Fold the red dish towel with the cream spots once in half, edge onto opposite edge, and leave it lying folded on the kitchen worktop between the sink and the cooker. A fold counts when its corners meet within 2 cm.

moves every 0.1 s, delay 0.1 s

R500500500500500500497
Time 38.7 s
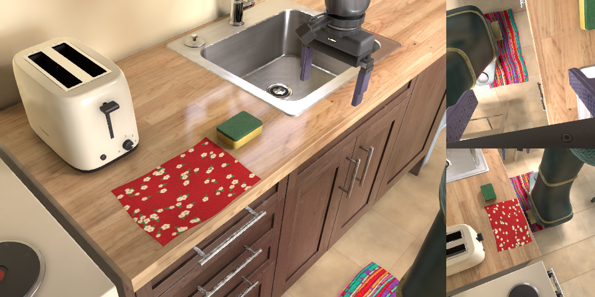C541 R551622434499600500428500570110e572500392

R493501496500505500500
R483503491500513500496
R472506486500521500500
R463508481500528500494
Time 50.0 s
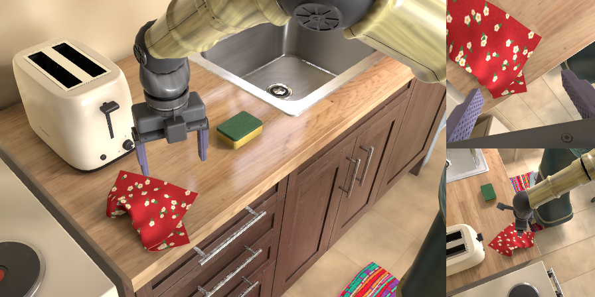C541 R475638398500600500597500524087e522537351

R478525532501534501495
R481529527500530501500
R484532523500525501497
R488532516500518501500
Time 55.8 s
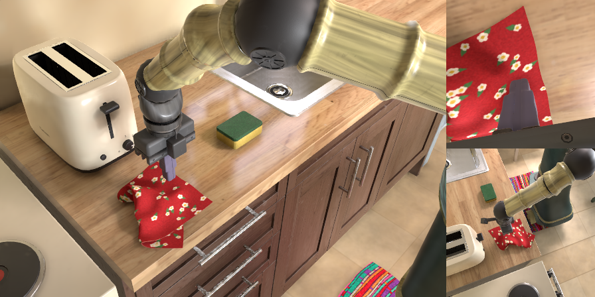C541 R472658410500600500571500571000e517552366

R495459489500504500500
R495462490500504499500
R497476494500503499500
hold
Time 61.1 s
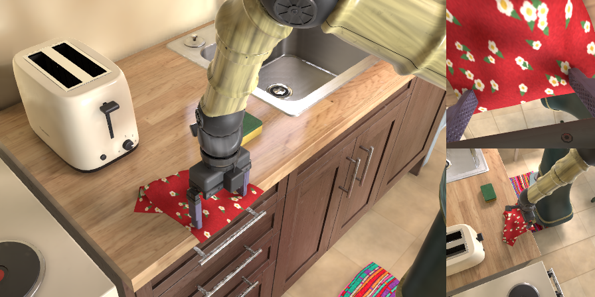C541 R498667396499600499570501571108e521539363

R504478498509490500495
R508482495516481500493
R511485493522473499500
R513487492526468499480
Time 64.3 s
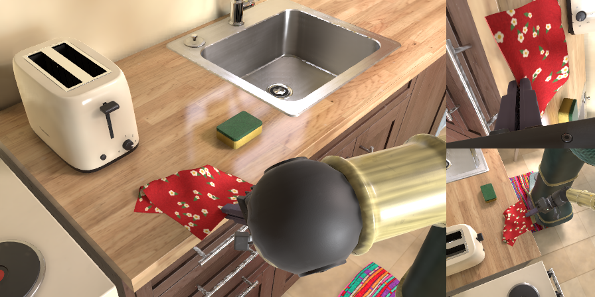C541 R502666394439550561464414535002e519574315

R501497500
R500492500498500498500
R498486502495500496500
R497477503492500493500
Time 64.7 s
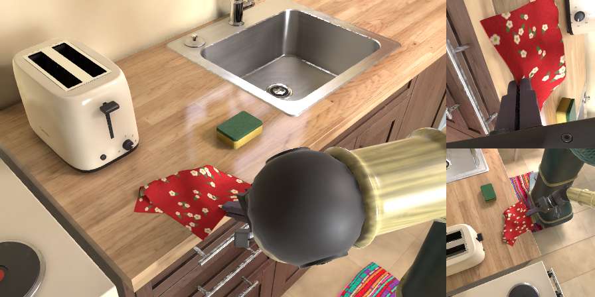C541 R502663394440554559462416538002e519568317

R496469505489500490500
R495462507487500488500
R495462508488500487500
R496474506492500492500
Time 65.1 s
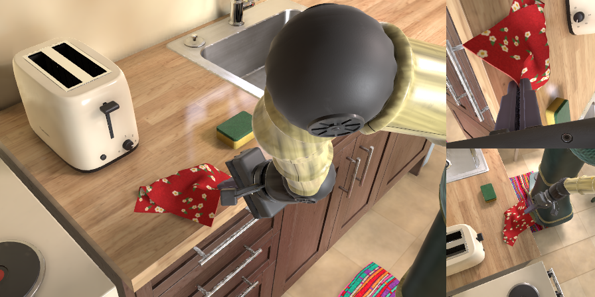C541 R500650396449570550451428549002e522545327

R498490502497500497500
hold
hold
R495484505493502494500
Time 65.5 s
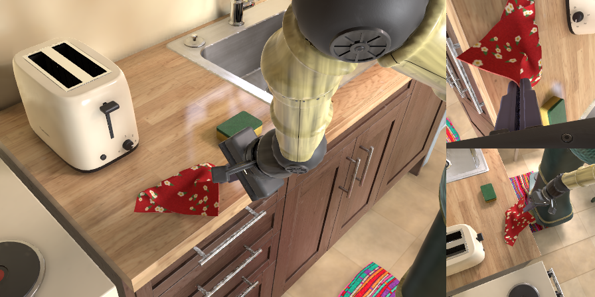C541 R499645397452574547447433552002e526532334

R490468511487503488500
R488461516484505486500
R487463516484507486500
R486463516485512487500
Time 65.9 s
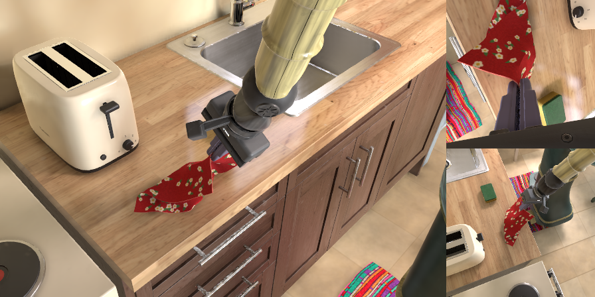C541 R494631402471590533441456568002e541511356

R487463517484518488500e522487543
R490464516483524490500e511497531
R491466514483529493500e503503523
R494470515486534495500e498506517
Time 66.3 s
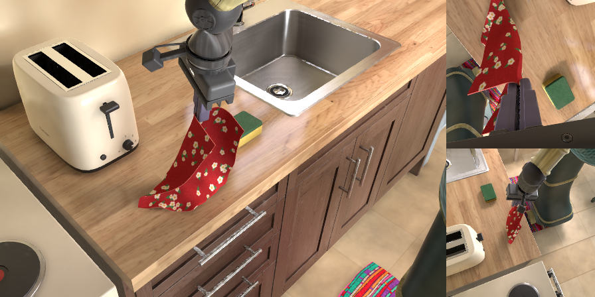C541 R489615409493599516464483592002e546508370

R497474515489536497500
R500478514491537499500
R502482514492537501500
R504487513495536501500
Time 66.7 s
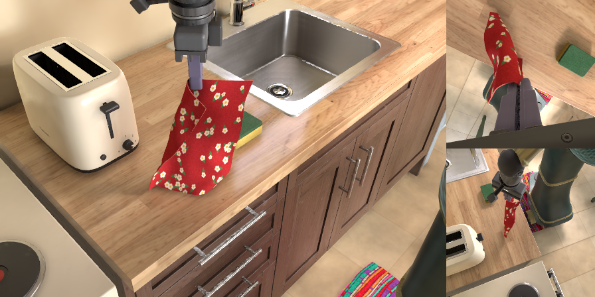C541 R488606414500600504510496599002e545510374

R505491512498535501500
R505495510500531500500
R506498509500526500500
R506500507500521500500
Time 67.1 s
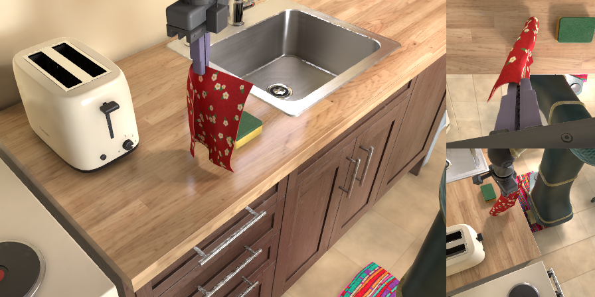C541 R490603420500600500559500581002e545511375

R505500505500515500500
R502500502500509500500
R501500501
hold
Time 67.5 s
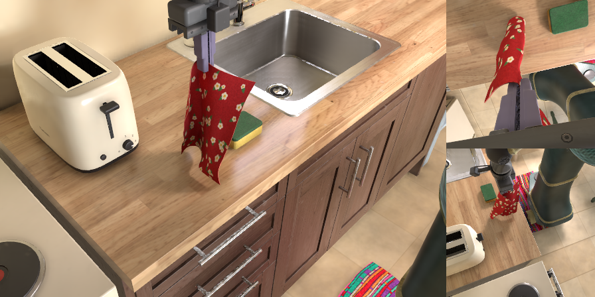C541 R491603421500600500571500571002e545511374

hold
hold
R500500500498498503500
R500500500495495505500
